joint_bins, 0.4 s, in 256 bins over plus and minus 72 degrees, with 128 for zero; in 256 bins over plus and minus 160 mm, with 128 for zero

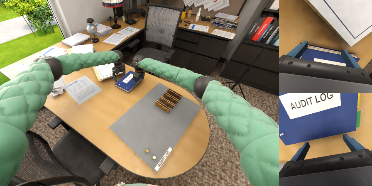R joints 65 11 -81 58 -114 80 -11, 931 32 39, 0 0 -100, 85 -52 0, 110. L joints 76 23 -101 55 88 -68 -88, 988 203 41, 0 0 -100, 85 -52 0, 110. Torso joints 761. Base. Head 2 48. Camera 148 5 782, 66 2 -75, 3 -100 0

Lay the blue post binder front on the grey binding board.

129 126 128 125 128 128 127 255 129 128 125 131 129 129 130 255 128 128 128 128 128 128
